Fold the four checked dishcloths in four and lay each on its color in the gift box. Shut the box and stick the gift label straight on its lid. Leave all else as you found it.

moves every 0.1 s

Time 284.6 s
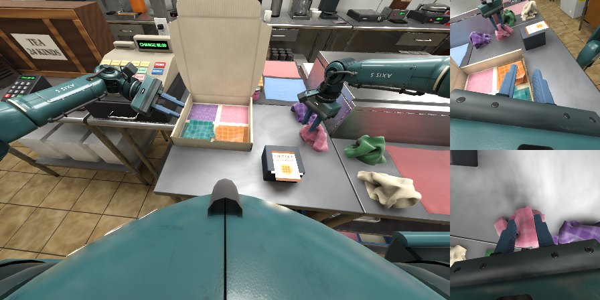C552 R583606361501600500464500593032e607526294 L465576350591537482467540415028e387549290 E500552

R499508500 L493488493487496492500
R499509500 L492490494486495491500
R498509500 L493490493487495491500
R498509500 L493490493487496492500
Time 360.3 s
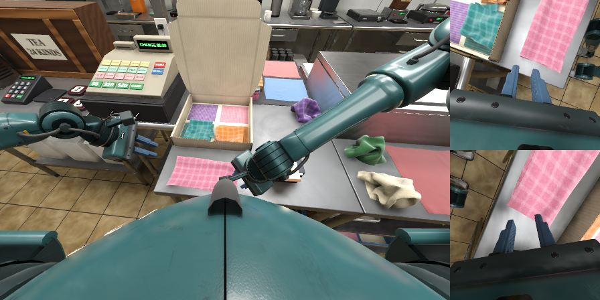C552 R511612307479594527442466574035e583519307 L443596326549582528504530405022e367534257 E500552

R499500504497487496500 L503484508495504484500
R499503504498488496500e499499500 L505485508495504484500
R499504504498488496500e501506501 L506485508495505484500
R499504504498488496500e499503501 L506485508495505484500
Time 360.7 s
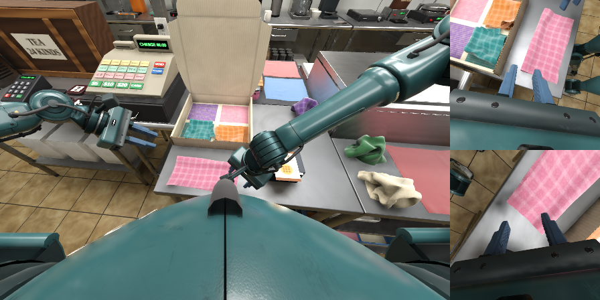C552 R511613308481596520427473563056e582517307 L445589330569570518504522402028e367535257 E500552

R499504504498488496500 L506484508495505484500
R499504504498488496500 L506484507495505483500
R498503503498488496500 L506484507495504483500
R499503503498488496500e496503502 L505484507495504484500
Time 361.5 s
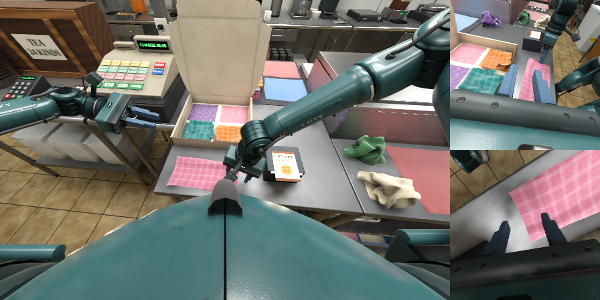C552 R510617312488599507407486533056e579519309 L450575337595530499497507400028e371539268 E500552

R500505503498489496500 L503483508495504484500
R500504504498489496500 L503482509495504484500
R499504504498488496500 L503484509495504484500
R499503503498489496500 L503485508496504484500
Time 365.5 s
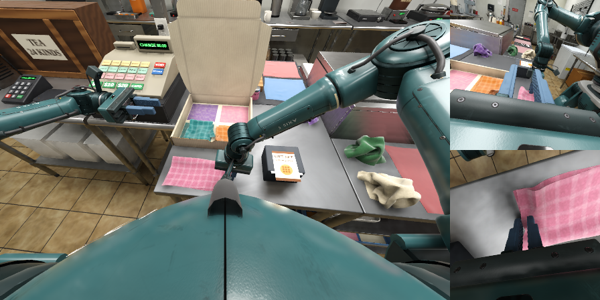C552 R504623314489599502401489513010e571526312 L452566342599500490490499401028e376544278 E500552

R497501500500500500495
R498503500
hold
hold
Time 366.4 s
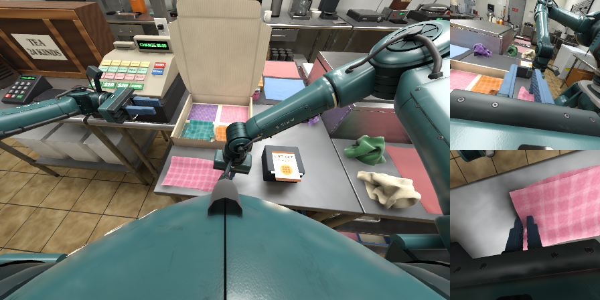C552 R503623314490599502401490513013e570526312 L452566341599500490490499401028e376544278 E500552

R505498500500500498500
R505497500
R505498500500500499500
R505499500500500498536
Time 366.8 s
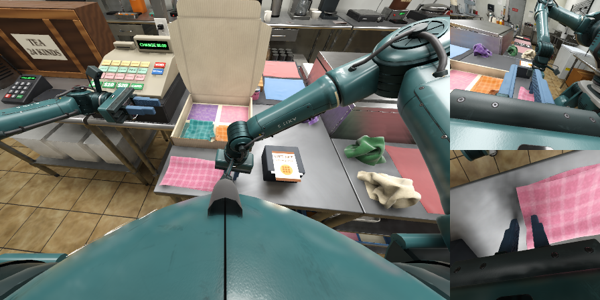C552 R505623314492600502401491513022e571525312 L451566341599500490490499401028e376544278 E500552

R503498500e497494499
R500497500 Le500497501
R499497500500500499500
R499497500
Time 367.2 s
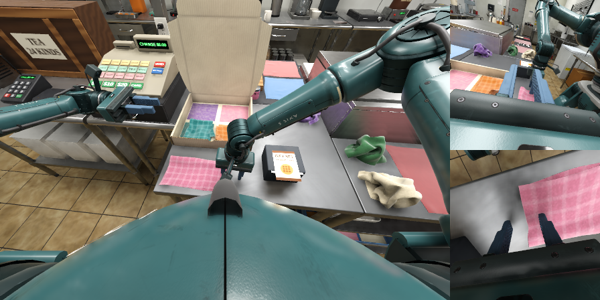C552 R506621314493600502401493513047e570522311 L451566341599500490490499401028e376542278 E500552

R498497500499500499500
R498497501
R499497501500500499500
R499497501
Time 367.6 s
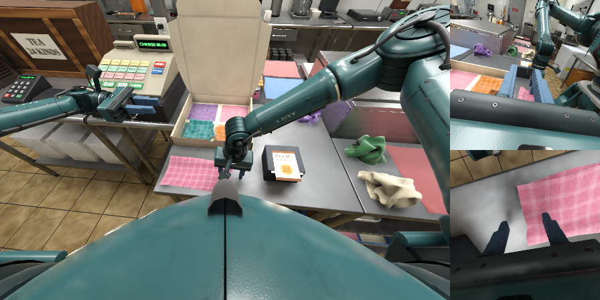C552 R505620315495600501401495513058e569522311 L451566341599500490490499401028e376543278 E500552

hold
hold
hold
R498503500500500499503
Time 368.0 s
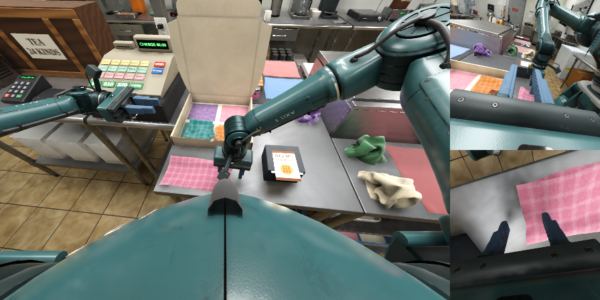C552 R504619315495600501401495513059e569522311 L451566341599500490490499401028e376543278 E500552

R496506500
R495507500500500500495
R495507500
R496507500
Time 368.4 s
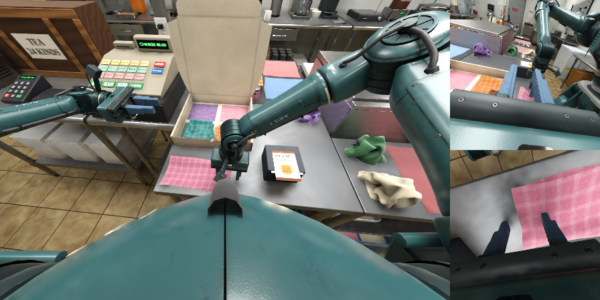C552 R502622315496600501401496513056e566524312 L452566341599500490490499401028e376543278 E500552

R496507500
hold
hold
hold
R497502500500500501494
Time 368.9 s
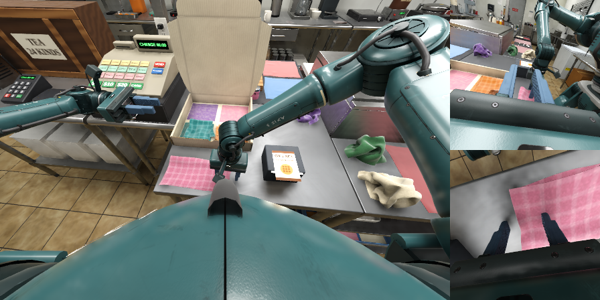C552 R502623315497600501401496513057e565525313 L451566341599500490490499401028e376543278 E500552

R496502500500500501489
R495502500
R496502501500500502494
R496502501
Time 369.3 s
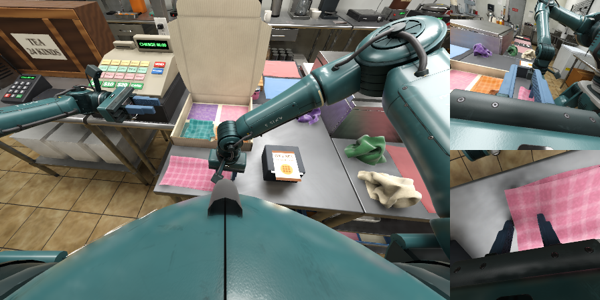C552 R501623315496600501401496513042e564525313 L451566341599500490490499401028e376543278 E500552

R496502501500500502494
R495502501
R495502501500500502494
R495502501
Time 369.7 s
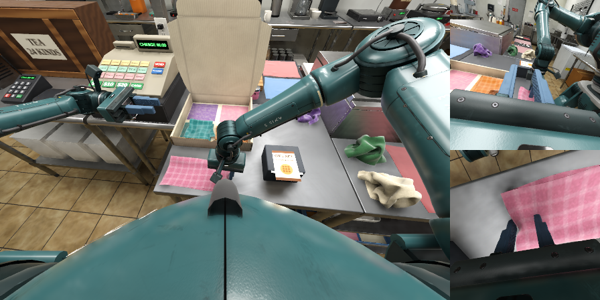C552 R500623315495600501401495513032e564526313 L451566341599500490490499401028e376543278 E500552

R495502500501500502494
R495502500501500502500
R495502500500500503495
R494502500
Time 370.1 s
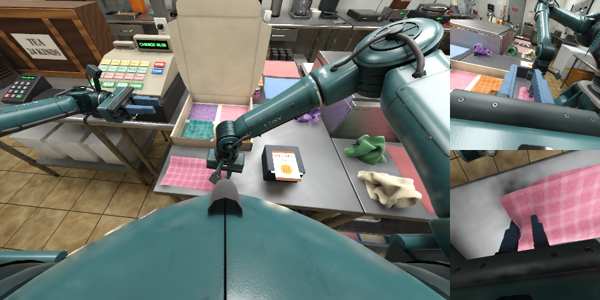C552 R498623315493600502401493513022e564526313 L451566341599500490490499401028e376543278 E500552

R496503501500500503500
hold
hold
hold
hold
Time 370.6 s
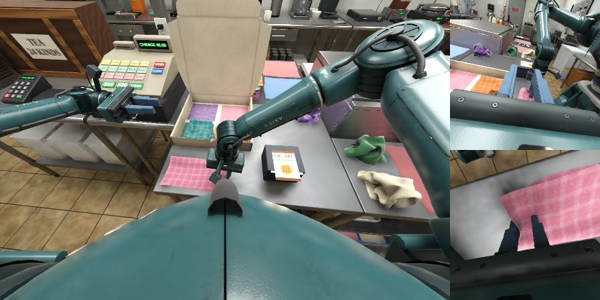C552 R498623315492600501401492513023e564526313 L451566342599500490490499401028e376543278 E500552

R495502501501500502493
R494502501501500502490
R495502501
R496502501500500501495
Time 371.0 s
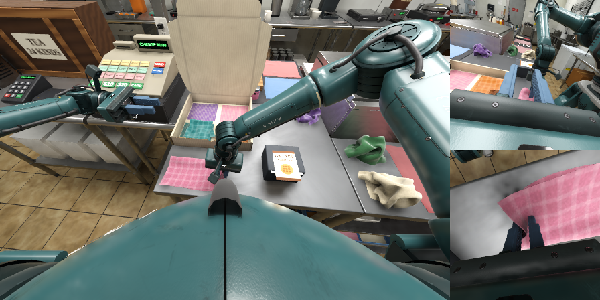C552 R497623315491600502401491513013e563526313 L452566341599500490490499401028e376543278 E500552

R497502501
R498502500
R498502500
R498501500500500500495
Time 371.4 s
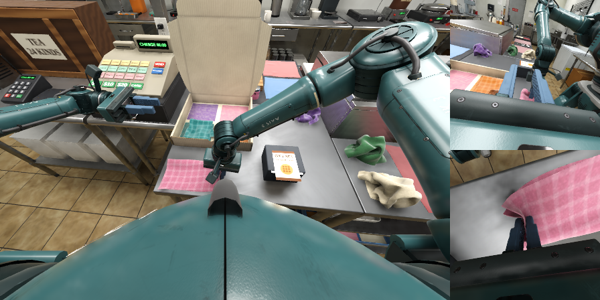C552 R495623316490599502401490513007e563527313 L451566341599500490490499401028e376543278 E500552

hold
hold
R500502500
hold
hold
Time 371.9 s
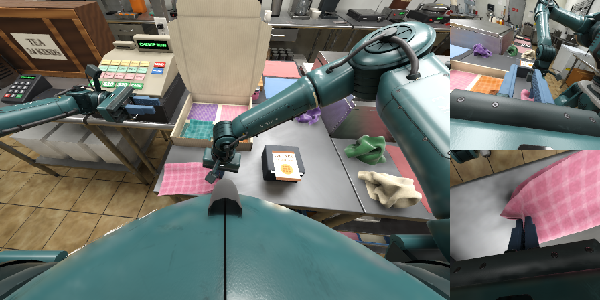C552 R495623316490599502401490513003e562527313 L451566341599500490490499401028e376543278 E500552

R498494500499500499500
R495487500499500497500
R493483501500500497500
R493482500500500497500
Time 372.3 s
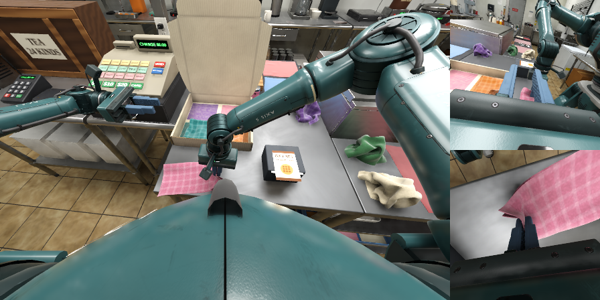C552 R492617316493600502401493513003e561524313 L452566341599500490490499401028e377543278 E500552

R494482500499500497500
R494482501499500497500
R493482502
R492481502500501499500
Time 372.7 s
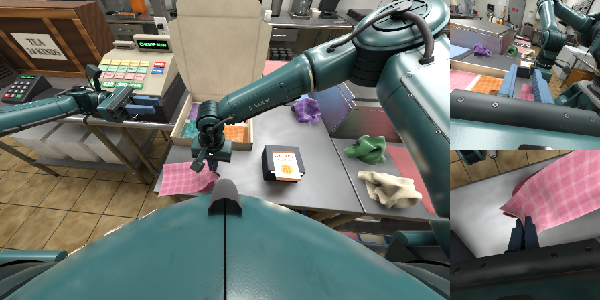C552 R489609316497600501401496513003e558520312 L452566341599500490490499401028e376543278 E500552

R492480501500502499500
R492480500500502499500e493487497
R492480501500502499500
R492481501
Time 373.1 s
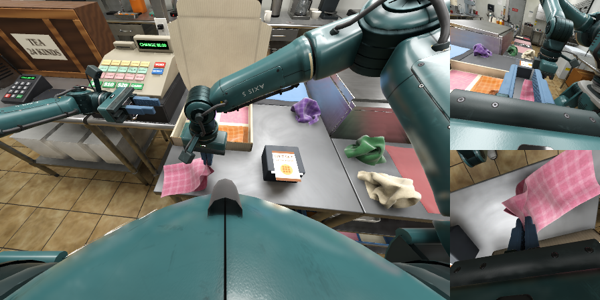C552 R486601317498600501401498516003e555516311 L451566341599500490490499401028e376543278 E500552

R493482501500501499500
R492481501500502499500
R492481501500502499500
R493482500500501499500
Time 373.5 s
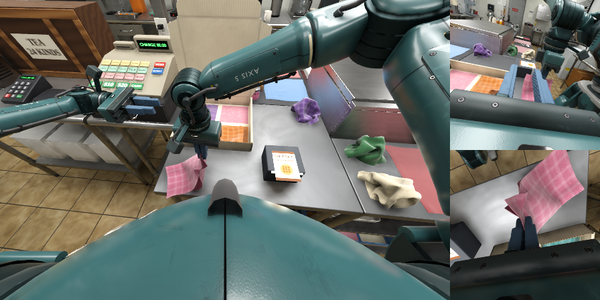C552 R483593317499600501402499518003e553512310 L452566341599500490490499401028e377543278 E500552

R496489500
hold
hold
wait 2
R499491502501504500500
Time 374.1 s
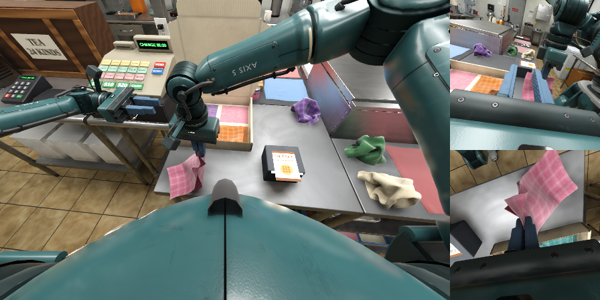C552 R482591317500600501402500518003e552511309 L452566341599500490490499401028e376543278 E500552

R497482503501507500500
R497477504502508500500
R497478505502508500500
R498478506502508500500
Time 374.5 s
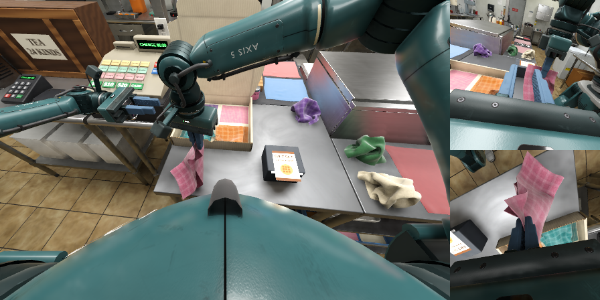C552 R481582319500600503404499529003e552506308 L451566341599500490490499401028e376543278 E500552

R499478505502507500500
R498478504502507500500e499486493
R498479504502508500500e497486493
R498479505502508500500e498487493
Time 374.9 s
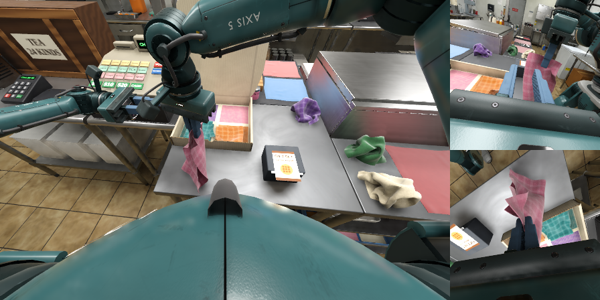C552 R480573321500600506408498540003e552501305 L451566341599500490490499401028e376543278 E500552

R498479505502508500500
R498478504502508500500
R499479504502508500500
R503483509502510501500
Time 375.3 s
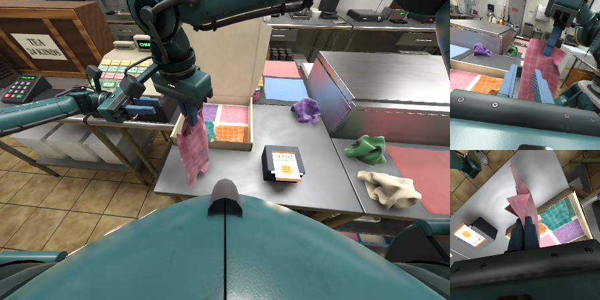C552 R479563323501600509414496550003e551496302 L452566341599500490490499401028e376543278 E500552

R507489513502511502500
R509492516502512502500
R509492517502512502500
R508492517502512501500
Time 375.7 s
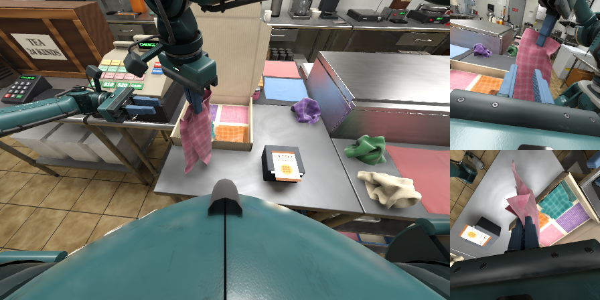C552 R483559329500599512424492564003e554494301 L451566341599500490490499401028e376543278 E500552

R509492517502512501500
R509492516502513502500
R510491516502513502500
R510491517503512501500
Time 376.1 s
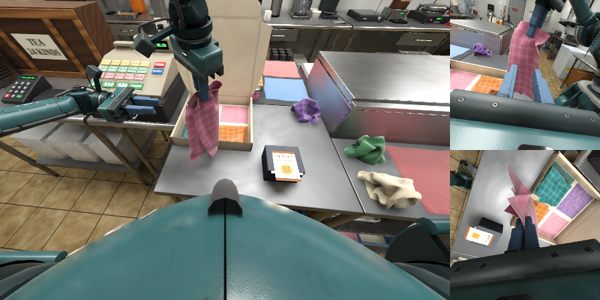C552 R487555336500599515438489577003e556493301 L451566341599500490490499401028e376543278 E500552

R510492517503512501500
R510492517502512502500
R509492516502512502500
R509491516502512502500e500495496
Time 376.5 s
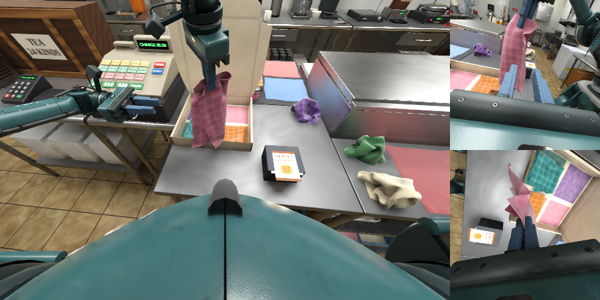C552 R491552344501598518453485587003e557493300 L451566341599500490490499401028e376543278 E500552

R509491515502512501500e499495496
R509491515503512501500
R509492516503512502500
R509496518503510502500
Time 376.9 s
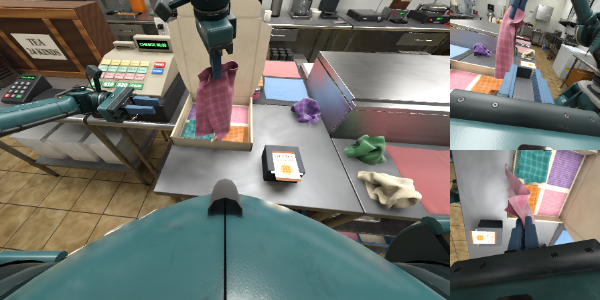C552 R495548350502598521470480593003e558491299 L452566341599500490490499401028e376543278 E500552

R509500520503508502500
R509502522503507501500
R509502522504507502500
R509502521504507502500
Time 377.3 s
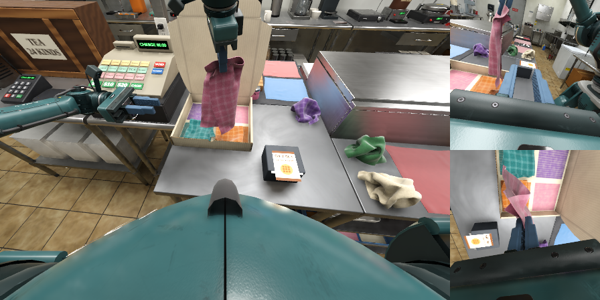C552 R499548359502597525481475595003e558493300 L451566341599500490490499401028e376543278 E500552

R510501521504507502500
R510501521504507502500
R510502522504507502500
R509502522503507501500
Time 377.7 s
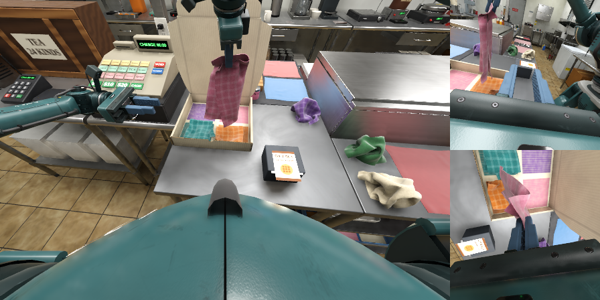C552 R503549369503595531492470595003e558495302 L451566341599500490490499401028e376543278 E500552

R509502521503507501500
R508501521504507502500
R508502521504507502500
R509501521504507502500
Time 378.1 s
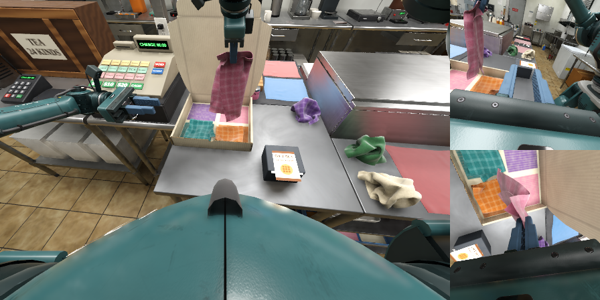C552 R507549378504594535503465594003e556499304 L451566341599500490490499401028e376543278 E500552

R508501520504506502500
R505500512502504501500
R502500504
hold
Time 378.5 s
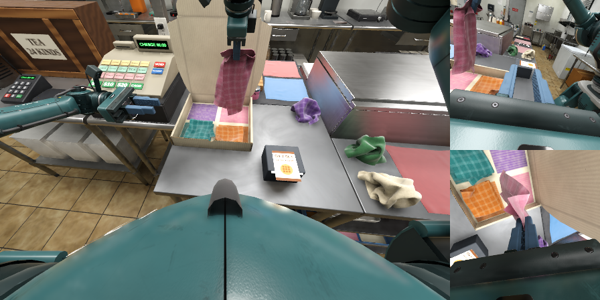C552 R510550384505593537509462592003e555501305 L451566341599500490490499401028e376543278 E500552

hold
hold
hold
hold
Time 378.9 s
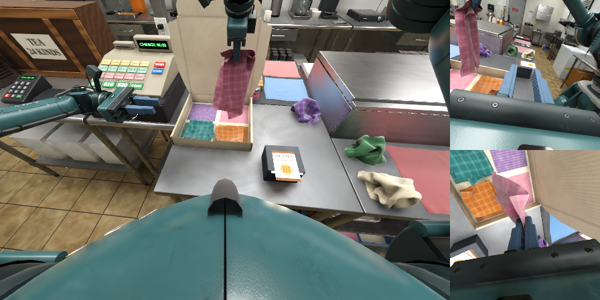C552 R510550383505593537509462592003e555501305 L451566341599500490490499401028e376543278 E500552

hold
hold
hold
hold
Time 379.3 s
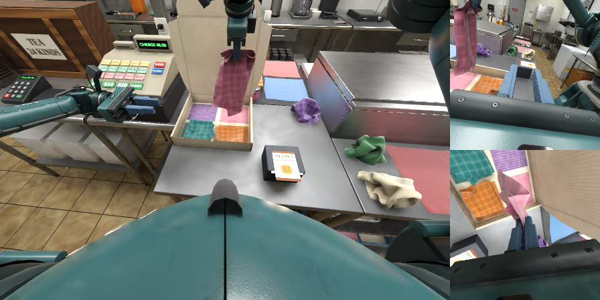C552 R510550383505593537509462592003e555501305 L451566341599500490490499401028e376543278 E500552

hold
hold
hold
hold
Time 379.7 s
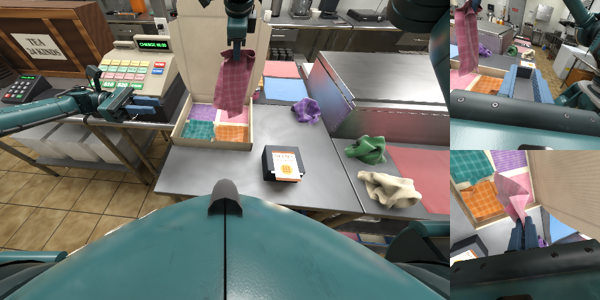C552 R510550383505593537509462592003e555501305 L452566341599500490490499401028e376543278 E500552

hold
hold
hold
hold
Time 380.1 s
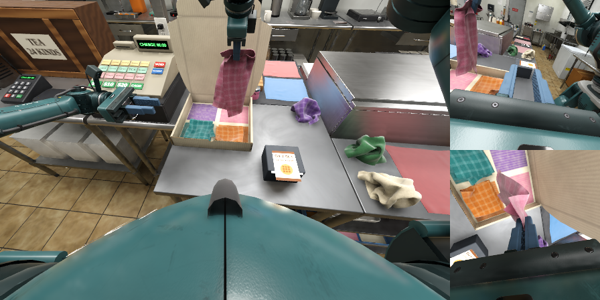C552 R510550383505593537509462592003e555501305 L451566341599500490490499401028e376543278 E500552

hold
hold
hold
hold
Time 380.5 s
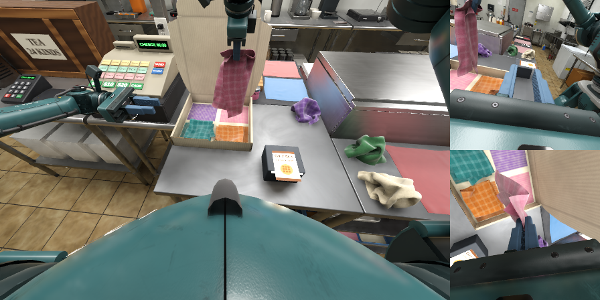C552 R510550383505593537509462592003e555501305 L451566341599500490490499401028e376543278 E500552

hold
hold
hold
hold
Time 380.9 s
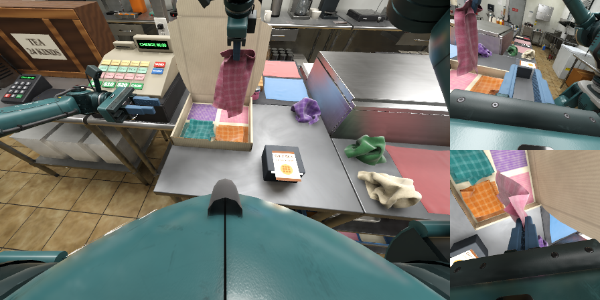C552 R510550383505593537509462592003e555501305 L451566341599500490490499401028e376543278 E500552

hold
hold
hold
hold
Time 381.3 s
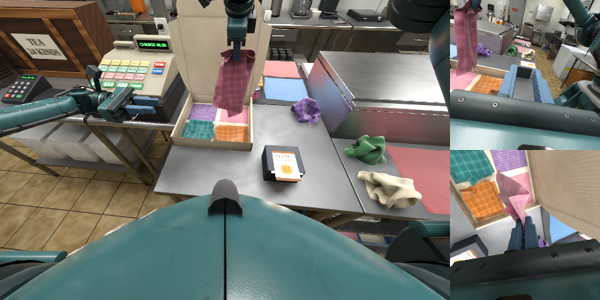C552 R510550383505593537509462592003e555501305 L451566341599500490490499401028e376543278 E500552

hold
hold
hold
R499496492499500500500
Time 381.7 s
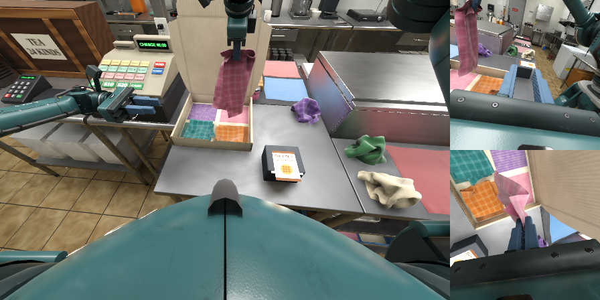C552 R510550383505593537509462592003e555501305 L451566341599500490490499401028e376543278 E500552

R499493483497500500500
R499490480497500501500e507486492
R499491480497500501500
R498492480496501500500
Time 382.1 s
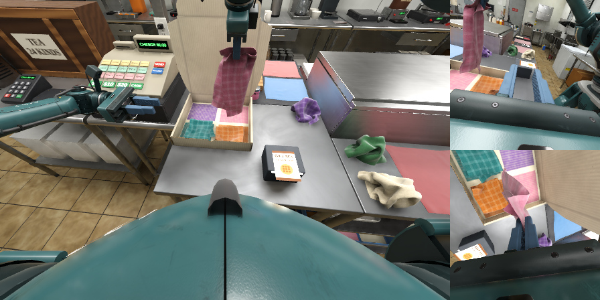C552 R509546376504594534509466594003e558495302 L451566341599500490490499401028e376543278 E500552

R498493480496501500500
R499493480497500500500
R499492479497500501500
R498492479496500501500
